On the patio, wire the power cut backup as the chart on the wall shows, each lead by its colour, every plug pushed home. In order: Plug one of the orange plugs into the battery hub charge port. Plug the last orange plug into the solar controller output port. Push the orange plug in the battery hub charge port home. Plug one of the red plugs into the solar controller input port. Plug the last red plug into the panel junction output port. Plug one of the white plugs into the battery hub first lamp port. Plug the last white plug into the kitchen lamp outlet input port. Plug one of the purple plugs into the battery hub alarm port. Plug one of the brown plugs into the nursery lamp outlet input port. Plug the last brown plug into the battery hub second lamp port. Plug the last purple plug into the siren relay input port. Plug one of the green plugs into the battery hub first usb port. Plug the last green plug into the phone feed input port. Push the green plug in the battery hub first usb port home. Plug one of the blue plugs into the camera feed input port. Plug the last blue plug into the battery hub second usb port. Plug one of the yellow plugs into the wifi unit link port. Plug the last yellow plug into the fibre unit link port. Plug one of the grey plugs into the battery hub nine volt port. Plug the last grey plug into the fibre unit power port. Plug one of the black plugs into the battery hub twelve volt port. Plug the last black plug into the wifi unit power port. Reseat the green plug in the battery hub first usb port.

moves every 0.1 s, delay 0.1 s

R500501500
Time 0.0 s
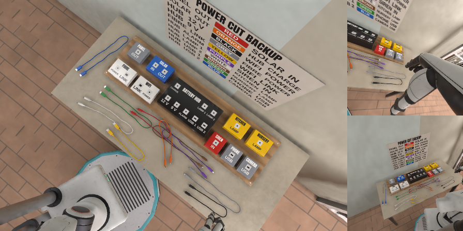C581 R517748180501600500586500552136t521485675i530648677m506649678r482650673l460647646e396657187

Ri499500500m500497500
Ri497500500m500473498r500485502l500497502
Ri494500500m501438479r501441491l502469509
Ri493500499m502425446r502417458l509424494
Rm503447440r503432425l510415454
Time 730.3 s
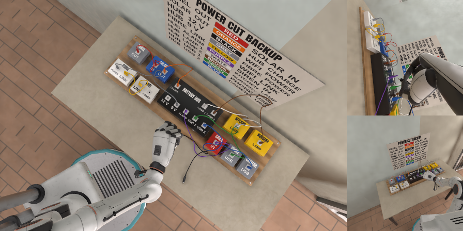C581 R499773278560568542481461590000t525552655i526578657m509564589r485561580l468560572e408661198

R488498527498496488500i501494497
R488499527498496489500t500507497
R487500527498497489500i502493496
R487501527498497489500
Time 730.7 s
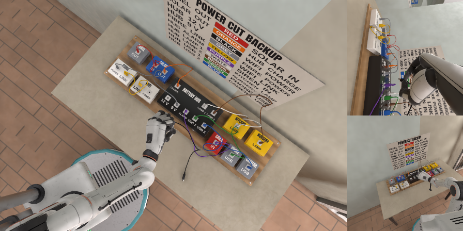C581 R494772291569559543470469590000t525552655i526578657m509564589r486561579l468560572e406661202

R488503526497496489500t501507497i501493496
R491504525497496490500
R492505525497497491500
R493508526496497491500
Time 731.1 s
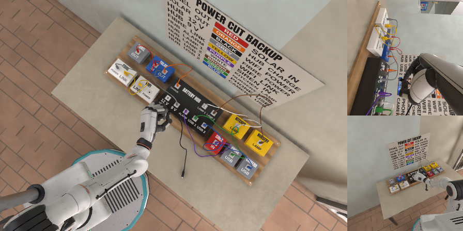C581 R490772302575549543462479590000t525553655i526578657m509564589r486561579l468560572e406662207

R494510526496497491500
R494512525496498491500
R495513523496498492500
R498513522496498494500
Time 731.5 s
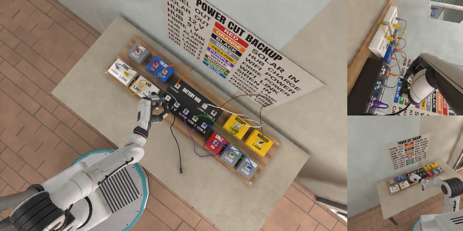C581 R488776314580542542457490590000t525553655i526578657m509564589r486561579l468560572e408665214

R501515519497498496500
R504516516498499496500
R504516512498500497500
R504511507
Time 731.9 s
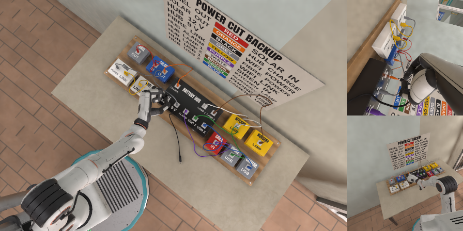C581 R489782322583538542456498590000t525553655i526578657m509564589r486561579l468560572e412669222

R503505502
R501503500500499500500i501494497
Rt500505498i501496498
Rt500504498m500500501r500500501l501499501
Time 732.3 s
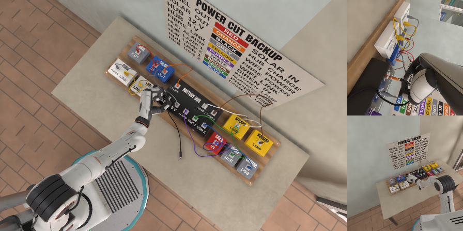C581 R490784323583538542455499589000t525553655i526578657m509564589r486561579l468560572e414671224

Rm500499502r500499502l501499502
hold
R500501499m500500502
R500501498
hold
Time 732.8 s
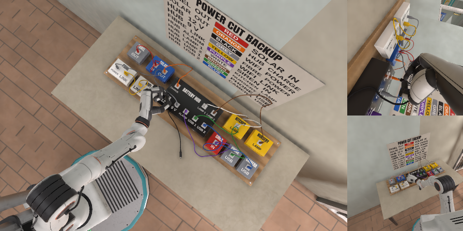C581 R490784323583538542455499589000t525553655i526578657m509563591r486560581l469559574e414671224

hold
hold
R500502499
R500503499
R500506499500500499500
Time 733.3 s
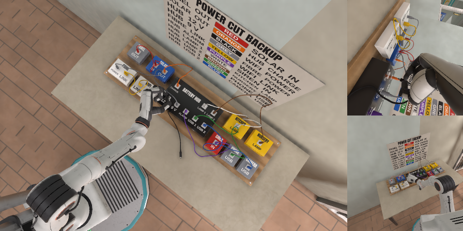C581 R490784323583538542455499589000t525553655i526578657m509563592r486560581l469559574e414671224

R500508499500500498500
R500509500500500498500
R499510500501500498500
R500510499501500498500
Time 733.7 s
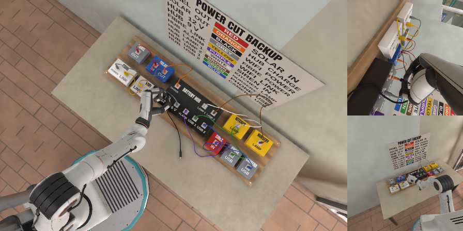C581 R490786323583536542455500589000t525553655i526578657m509563592r486560581l469559574e415672226

R500510499500500498500
R500510500500500498500
R499509500501500498500
R499506500
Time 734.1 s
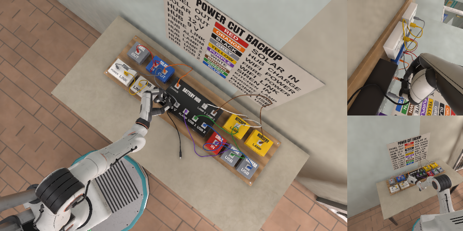C581 R490790323584533542455501589000t525553655i526578657m509563592r486560581l469559574e418675229

R499504500500500499500
Rr500500501
R500502499
Rl501499501
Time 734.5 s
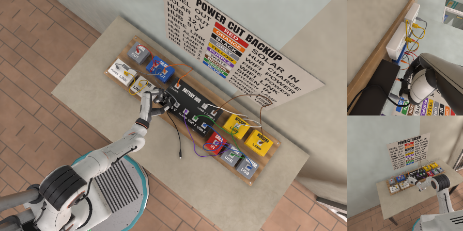C581 R490792323585532542455501589000t525553655i526578657m509563592r486560582l469559574e418676230

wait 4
R500501500
R500502500
hold
R500502499
R501502500
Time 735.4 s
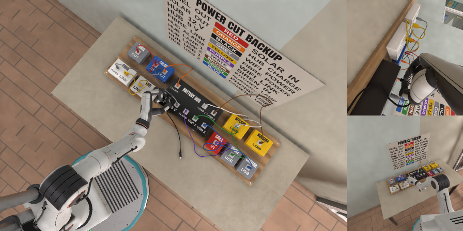C581 R490792323585532542455501589000t525553655i526578657m509563592r486560583l469558575e419677230

hold
R500502499
R499503499
hold
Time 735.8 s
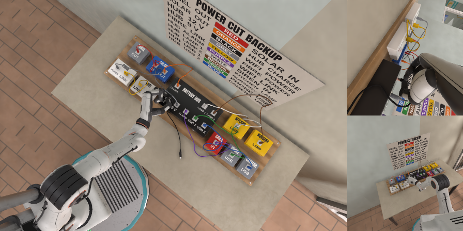C581 R490793323585532542455501590000t525553655i526578657m509563592r486560583l469558575e419677231

R500502500
R500502500
hold
R499503499
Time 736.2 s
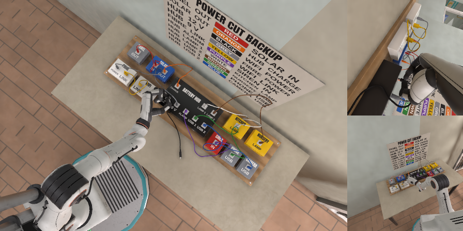C581 R490793323585532542455501589000t525553655i526578657m509563592r486560583l469558575e419677231

hold
R500503499
Rt501505498i501495498m500500499r500500499l500501499
R500501499t501506498r500501498l500501498
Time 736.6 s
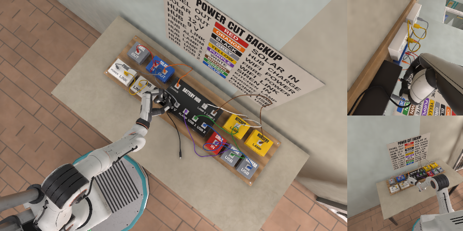C581 R490793323585532542455501589000t524553655i526579657m509563592r486560583l469558575e419677231

Rt501506497i501494497m500500498r500501497
hold
Rt501506497
Rl500501499
hold
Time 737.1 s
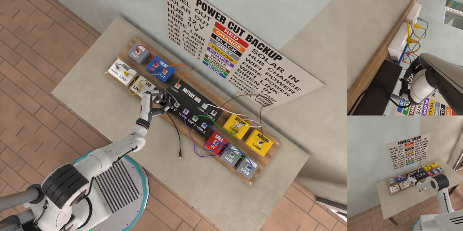C581 R490793323585532542455501589000t524553655i526579657m509563590r486561580l468559572e419677231

Rm500501499
R500501500t501505498i501495498l501500500
R500502500i501495497
R500503500
R500504499
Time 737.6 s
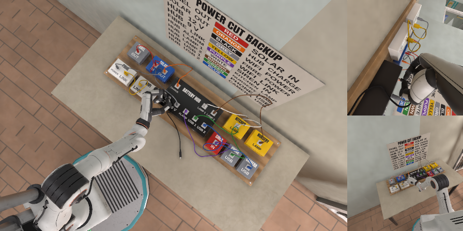C581 R490793323585532542455501589000t524553655i527579657m509564589r486561580l469560572e419678231

R500504499t502506497i501494497
Rt502508496i501492496
Rt502509496i501491496
Rt502510495i501490495
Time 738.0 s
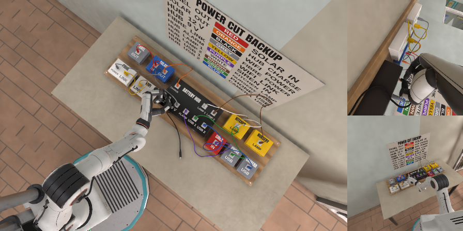C581 R490794323585532542455501589000t524553655i526579657m509564589r486561580l469560572e420678231

R500503499t503511494i502489494
Rt503512494
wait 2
R500504499t503514493i503487492
R500505499t503516492i503485491
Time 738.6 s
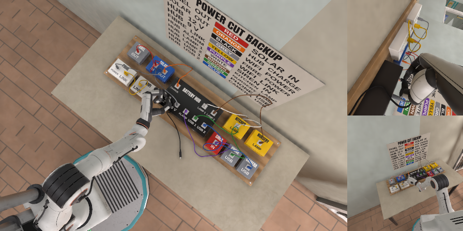C581 R490794323585532542455501589000t524553655i526578657m509564589r486561580l469560572e420678232

R499506499i503484491
R499506499
R499506499t504517492
R500507498
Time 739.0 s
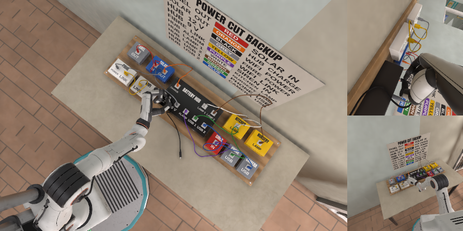C581 R490794323585532542455501589000t523553655i526578657m509564589r486561580l469560572e420678232

hold
R500507499
R499507499
hold
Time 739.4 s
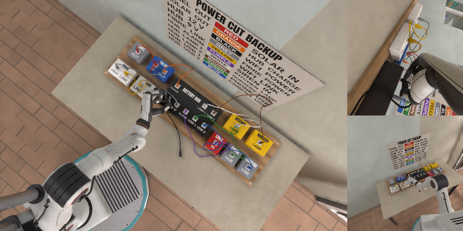C581 R490795323585531542455501589000t523553655i526579657m509564589r486561580l469560572e420679232

hold
R500507498
R500508498
hold
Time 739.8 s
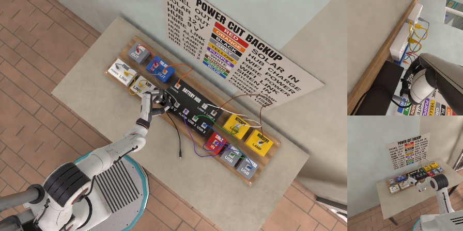C581 R490795323585531542455501589000t523554655i526579657m509564589r486561580l469560572e420679232

hold
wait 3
R499508498
hold
hold
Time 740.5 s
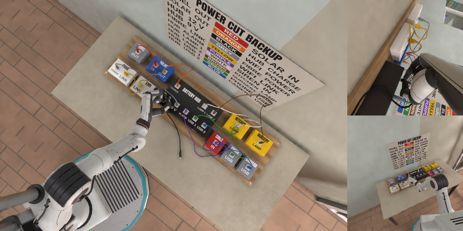C581 R490795323585531542455501589000t522554655i526579657m509564589r486561580l469560572e420679232

R499507499t506516491
hold
R499507499
hold
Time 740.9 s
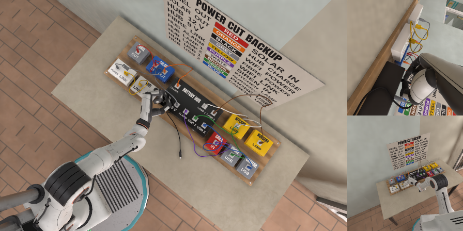C581 R490796323585531542455501589000t522553655i526578657m509564589r486561580l469560572e421679233

R499508498
hold
hold
hold
hold
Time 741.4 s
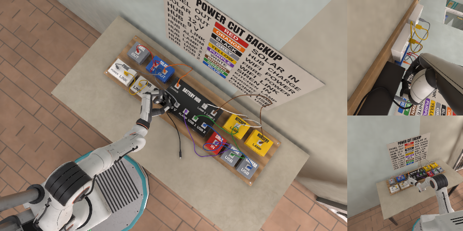C581 R490796323585531542455501589000t522554655i526578657m509564589r486561580l469560572e421679233

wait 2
R500501500500500500500t505512495i502489494
Rt502503498i501497498
Rt500499500i500501500
Ri500502500
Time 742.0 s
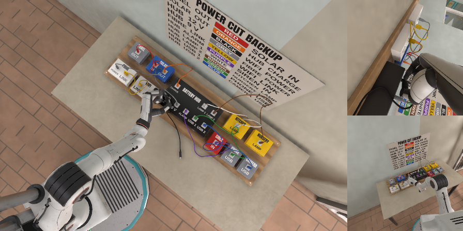C581 R490796323585531542455501589000t523553655i526579657m509564589r486561580l469560572e420679233

Rt499498500i499502500
Rt500497500i500503500
Rt500493501i499507500m500499503r500499502l500499502
Rt501493500i499507500m500498509r500496505l501498505
Rt501497500m500497511r500497509l501496506
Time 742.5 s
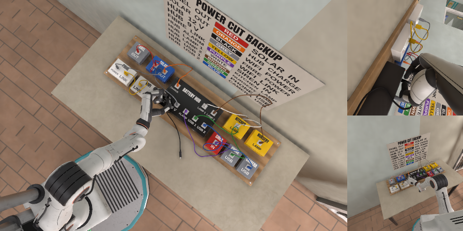C581 R490796323585531542455501589006t523547655i525585657m509564591r486560581l469559573e421679233

Rm500499510r500500506l501498507
Rt501501500m499500507r500500504
Rm499500503r500500503l500501504
Rm500500503r500500503l500500503
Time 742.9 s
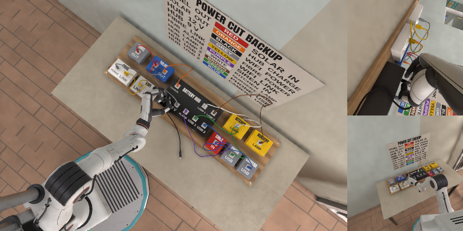C581 R490796323585531542455501589008t524546655i525588657m509561603r486558589l469556581e421679233

R499502498r500500503
R498503497500500501500r500500503
R497500497r500499502l501499501
R496497498
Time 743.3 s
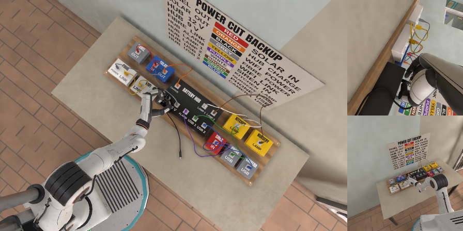C581 R489796323585532542455500589008t524546655i525588657m509561605r486558593l469556584e421679233

R494497497
R492498495
R490496494
R489493494
